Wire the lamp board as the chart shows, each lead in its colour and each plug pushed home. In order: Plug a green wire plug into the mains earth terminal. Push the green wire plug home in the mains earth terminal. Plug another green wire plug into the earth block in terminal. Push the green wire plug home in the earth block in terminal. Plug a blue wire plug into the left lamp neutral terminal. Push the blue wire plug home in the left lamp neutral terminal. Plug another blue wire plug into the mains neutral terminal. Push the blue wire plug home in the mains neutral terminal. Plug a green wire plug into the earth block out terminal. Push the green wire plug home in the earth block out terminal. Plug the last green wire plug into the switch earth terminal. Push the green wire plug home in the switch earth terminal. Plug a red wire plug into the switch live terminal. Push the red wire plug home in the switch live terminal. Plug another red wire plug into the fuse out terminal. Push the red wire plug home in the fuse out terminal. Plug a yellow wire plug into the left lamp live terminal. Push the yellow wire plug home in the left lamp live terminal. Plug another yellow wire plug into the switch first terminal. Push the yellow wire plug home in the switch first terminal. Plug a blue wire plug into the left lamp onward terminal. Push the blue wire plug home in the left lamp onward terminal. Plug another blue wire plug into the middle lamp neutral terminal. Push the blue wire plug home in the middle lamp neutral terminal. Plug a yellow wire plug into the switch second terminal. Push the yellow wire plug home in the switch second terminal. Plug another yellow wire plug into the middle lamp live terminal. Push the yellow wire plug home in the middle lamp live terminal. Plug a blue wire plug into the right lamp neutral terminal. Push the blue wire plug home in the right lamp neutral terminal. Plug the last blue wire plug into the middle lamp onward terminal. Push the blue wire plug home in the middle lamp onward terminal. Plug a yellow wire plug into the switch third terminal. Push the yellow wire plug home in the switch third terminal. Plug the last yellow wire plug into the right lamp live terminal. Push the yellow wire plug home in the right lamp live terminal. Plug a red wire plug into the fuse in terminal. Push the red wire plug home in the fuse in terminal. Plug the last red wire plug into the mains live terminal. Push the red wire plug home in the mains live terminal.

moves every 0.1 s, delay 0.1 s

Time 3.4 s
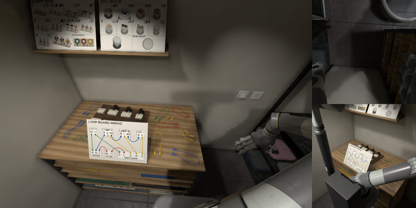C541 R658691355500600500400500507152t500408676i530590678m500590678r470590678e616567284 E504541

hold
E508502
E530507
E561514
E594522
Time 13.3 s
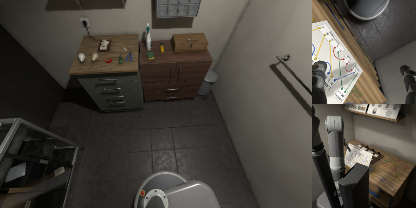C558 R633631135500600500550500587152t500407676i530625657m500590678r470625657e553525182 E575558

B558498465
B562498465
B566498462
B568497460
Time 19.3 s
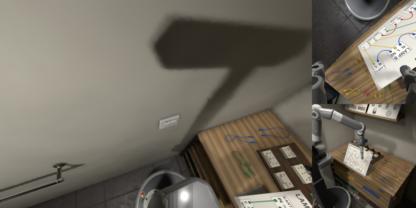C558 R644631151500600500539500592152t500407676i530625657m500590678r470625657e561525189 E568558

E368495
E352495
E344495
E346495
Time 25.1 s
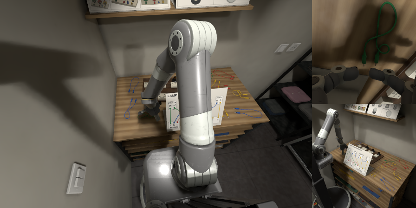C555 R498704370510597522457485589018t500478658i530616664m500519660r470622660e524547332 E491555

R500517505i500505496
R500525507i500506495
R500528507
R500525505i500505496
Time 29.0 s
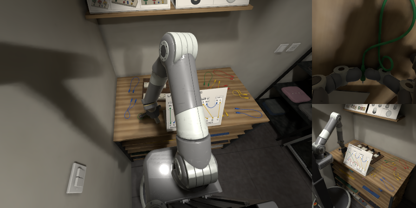C555 R498719374510597522457484589004t500483656i530602673m500511659r470605672e518559342 E491555

Rt500511495i500495502m500481489r500497501
hold
Ri500494503r500497501
R500504501m500481488r500496502
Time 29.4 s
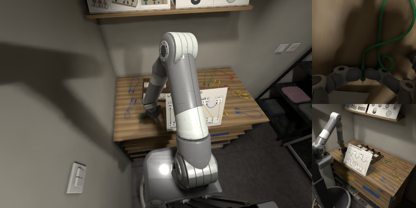C555 R498719374510597522457484589004t500483656i530600673m500511660r470599674e518559342 E491555

Ri500512493r500512493
Rr500512493
Ri500512493r500512493
Ri500512492r500512492
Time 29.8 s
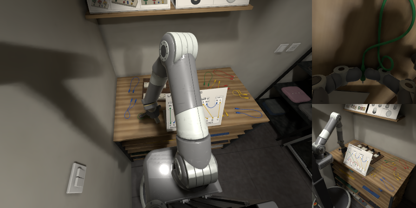C555 R498719374510597522457484589004t500483656i530609668m500511660r470608669e518559342 E491555

Ri500511492r500512492
Ri500511491r500511491
Ri500509493r500510492
Rr500504496
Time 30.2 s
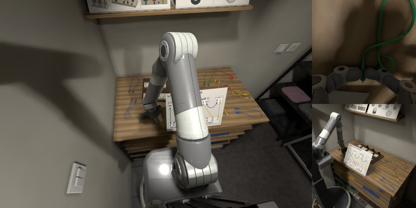C555 R498719374510597522457484589004t500483656i530620661m500511660r470621661e518559342 E491555

hold
hold
R500493500t500507497i500501499m500488493r500503498
R499482500r500503498
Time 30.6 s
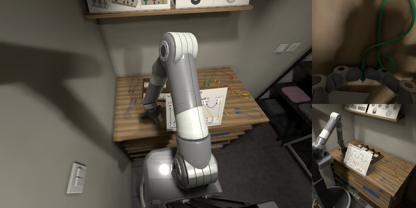C555 R498718374510597522457484589004t500483656i530626656m500511660r470621660e518558341 E491555

R496473501499499502500
R492469501497499504500r500502498e525480485
R489463502495498506500r500502498e536481485
R486458503494498508500e543482484
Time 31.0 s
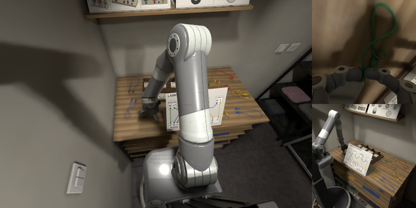C555 R496706374506598520457485589004t500483656i530627655m500511660r470623659e524551336 E491555

R485456503493498509500e541483483
R485456502492497510500e535486482
R481456503492497512500e535491485
R476456503491497513500
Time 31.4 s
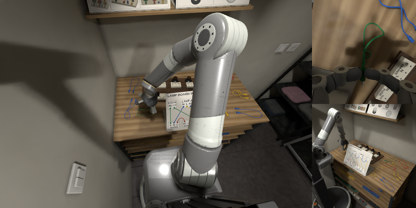C555 R487685375490599509455488588004t500483657i530627655m500511660r470623658e544542326 E491555

R469461504490497514500
R461469505489497515500
R454480506488497515500
R450491507488497515500
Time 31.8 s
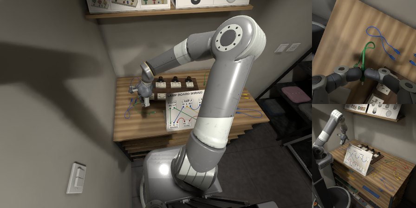C555 R473672376473596495453491588004t500483657i530627655m500511660r470623658e553545328 E491555

R455501516489497515500
R467508529490498514500
R486513538490498514500
R509516544490499514500e524563531
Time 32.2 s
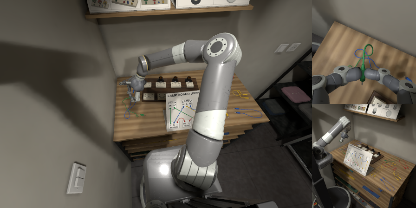C555 R456672385455587479451496587004t500483657i530627655m500511660r470623658e556563345 E491555

R524518546491499514500
R531519544491499513500
R530520541492499511500
R526521540493500509500
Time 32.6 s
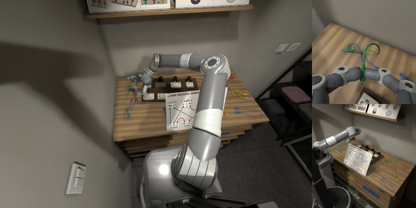C555 R467681406439571465449499586004t500483657i530627655m500511660r470623658e565595357 E491555

R519524534494500507500
R509531522496500505500
R502534511
R499530504500500501500
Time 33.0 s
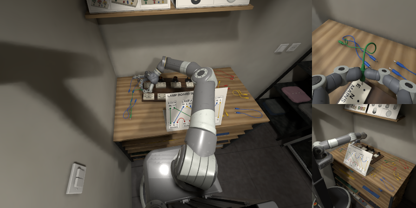C555 R472693417433563460449501586004t500483657i530627655m500511660r470624658e559613362 E491555

R499521500
R500510500
hold
hold
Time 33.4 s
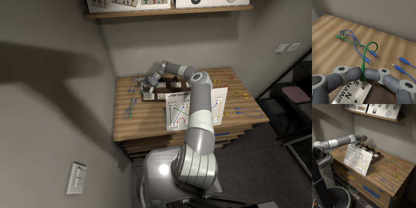C555 R472699417433562460448500586004t500483657i530627655m500511660r470624658e558617363 E491555

hold
hold
hold
hold
hold
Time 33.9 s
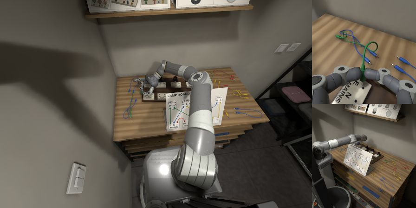C555 R472699417433563460449500586004t500483657i530627655m500511660r470624658e558617363 E491555

Re494492501
Re488485502
Re486484502
Re487486501
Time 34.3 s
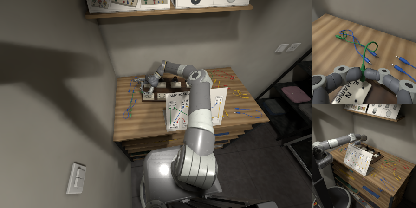C555 R472699417433563460449500586004t500483657i530627655m500511660r470624658e555613363 E491555

Re487488501
Re487488500
Re483488501
Re484489500
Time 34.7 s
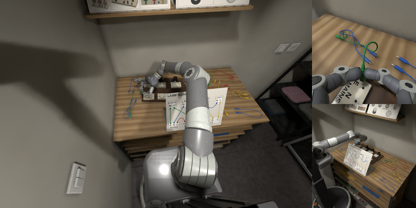C555 R472699417433563460449500586004t500483657i530627655m500511660r470624658e549608364 E491555

Re485491500
Re485492500
hold
hold
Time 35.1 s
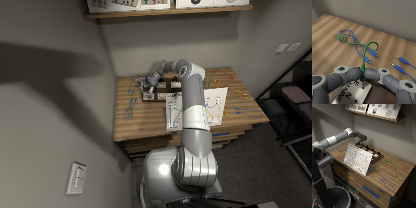C555 R472699417433563460449500586004t500483657i530627655m500511660r470624658e542604364 E491555

hold
hold
hold
R502507502497500504500
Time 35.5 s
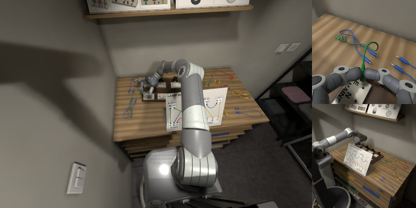C555 R472699417433563460449500586004t500483657i530627655m500511660r470624658e542604364 E491555

R504514505495500508500
R503515503496500506500
R500509500
R500503499
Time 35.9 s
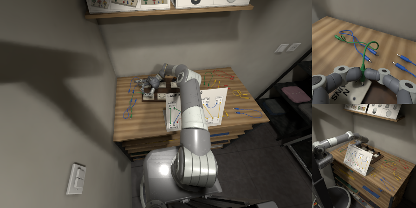C555 R473704418429555457448501586004t500483657i530627655m500511660r470624658e542614365 E491555

R503503500
R505502502501501498500
R505501502503501496500
R506501502503500495500
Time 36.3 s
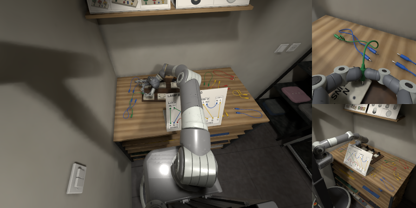C555 R474704419429557458449500586004t500483657i530627655m500511660r470624658e542615365 E491555

R507502503503500495500
R507502503503500495500
R507502502503500494500
R507503502502500494500
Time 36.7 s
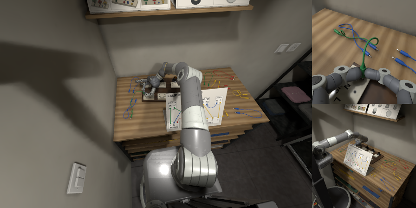C555 R476704420434564461449500586005t500483657i530627655m500511660r470624658e542610365 E491555

R506504502502500495500
R505504502
R504504501
R504505501
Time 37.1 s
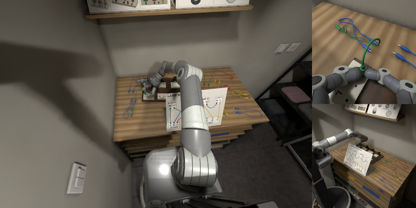C555 R477705421437568462449500586005t500483657i530627655m500511660r470624658e541607365 E491555

R504505501
hold
R502503500
hold
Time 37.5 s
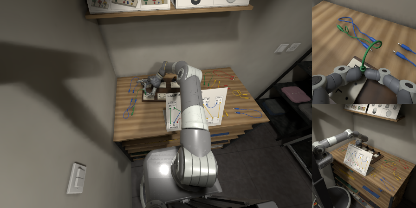C555 R478706421437568462449500586005t500483657i530627655m500511660r470624658e541608365 E491555

hold
hold
hold
hold
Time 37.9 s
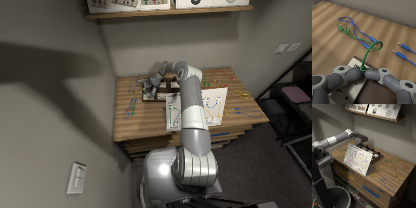C555 R478706421437568462449500586005t500483657i530627655m500511660r470624658e541608365 E491555

hold
hold
hold
hold
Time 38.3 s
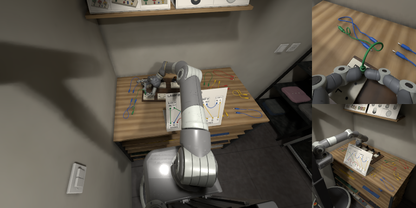C555 R478706421437568462449500586005t500483657i530627655m500511660r470624658e541608365 E491555

hold
Rt500506497m500490494
Rt500502499m500496498r500501499
R501502499t500499500m500501500r500501500
Rt500498500m500502500
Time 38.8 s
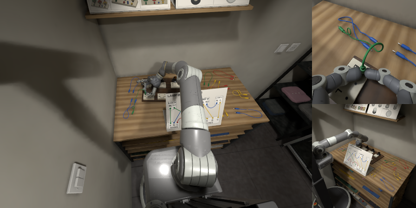C555 R478706421437568462449500586005t500483657i530627655m500511660r470623658e541608365 E491555

Rt500497500m500503500
Rt500498500
hold
hold
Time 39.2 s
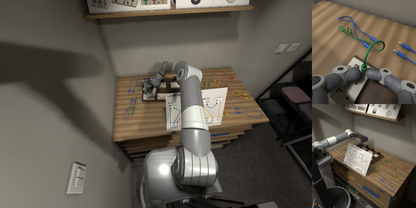C555 R478706421437568462449500586009t500481657i530627655m500514660r470623658e541608365 E491555

R500499500t500501500
R498493499498500503500
R496487498496500507500m500502500
R496486498496500508500t500500501i500499501
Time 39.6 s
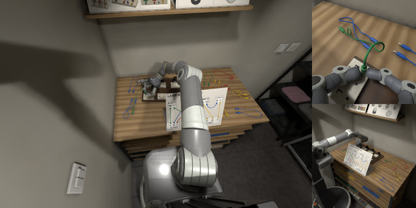C555 R478704421435565461449500586009t500482657i530627655m500514660r470623658e542609365 E491555

R497488498496500507500i500498502r500501499
R498493499497500504500
hold
R500500499500500501500r500502498
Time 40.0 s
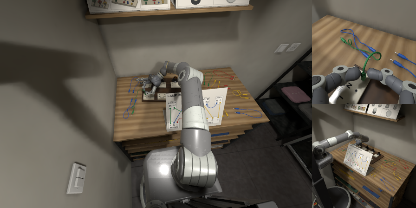C555 R476700420430558458449500586011t500481658i530626656m500516660r470623658e543611365 E491555

hold
hold
hold
Rt500503500m500496500r500502498
Rt500505500m500495500
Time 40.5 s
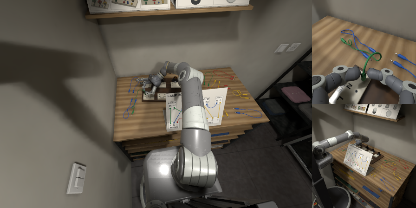C555 R476700420430558458449500586011t500481658i530625657m500516660r470623659e544611365 E491555

Rm500495500
Rt500504500m500495500
Rt500504500m500495500
Rt500504500m500495500
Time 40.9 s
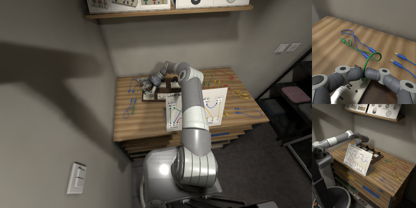C555 R476700420430558458449500586002t500486658i530625657m500511660r470622660e544611365 E491555

Rt500501499m500497498
R500502500t500503498i500497502m500493496r500501499
R499505500i500495504r500499501
R499506500i500494505r500498502
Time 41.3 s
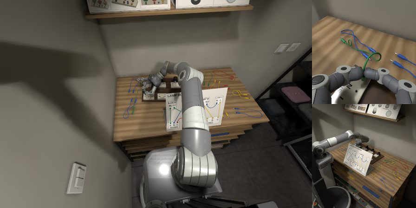C555 R476700420430558458449500586000t500487658i530624657m500510661r470622660e544611365 E491555

R500507500t500504498i500493505m500493497
R500508500i500493505m500492496r500498501
R500509499i500494505r500498501
R500509499t500505498i500496503m500491496r500498501
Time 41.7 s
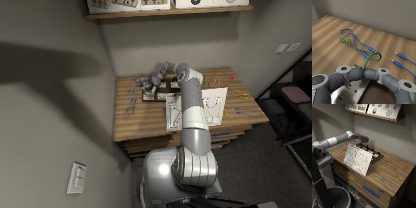C555 R476701420430558458449500586000t500487658i530616664m500509660r470619662e543613365 E491555

R500508499t500505497m500490495r500494504
Rt500506497i500497502r500493505
Ri500498501m500489494
Rt500507497i500497502m500488494r500495503
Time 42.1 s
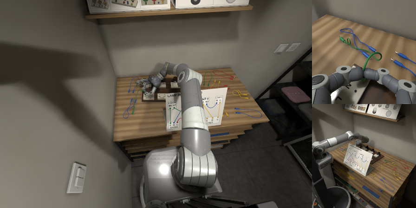C555 R476702420429557458449500586000t500487657i530611667m500509660r470612666e543613365 E491555

hold
Ri500498502r500497502
R500504499t500500503i500502499m500496501r500502499
R500499500t500480515i500510493m500515510r500510494
